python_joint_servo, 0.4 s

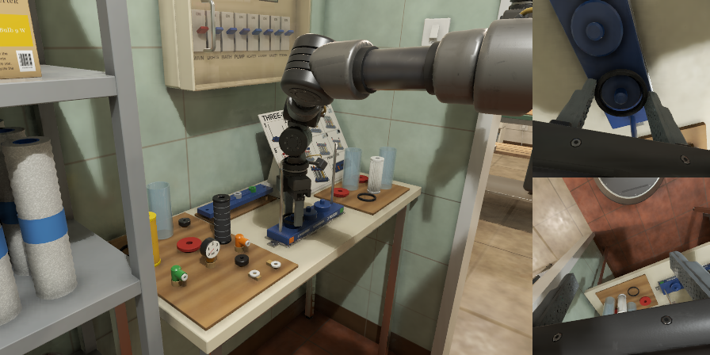R joints 139 24 -85 138 -66 47 -142, 291 -125 422, 0 0 -100, 0 100 0, 110. L joints 89 13 -120 64 -61 12 -147, 622 198 45, 0 0 -100, -94 35 0, 59. Torso joints 756. Base. Camera -60 810 481, 75 -57 -34, -60 -80 1
right.servo_j([2.423, 0.412, -1.477, 2.415, -1.155, 0.815, -2.485])
right.gripper.move(0.110)
left.servo_j([1.554, 0.233, -2.103, 1.111, -1.073, 0.215, -2.557])
left.gripper.move(0.059)
torso.move(0.756)
base.move(0.000, 0.000, 0.000)

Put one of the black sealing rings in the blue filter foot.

left.servo_j([1.525, 0.222, -2.114, 1.078, -1.051, 0.213, -2.569])
left.gripper.move(0.053)
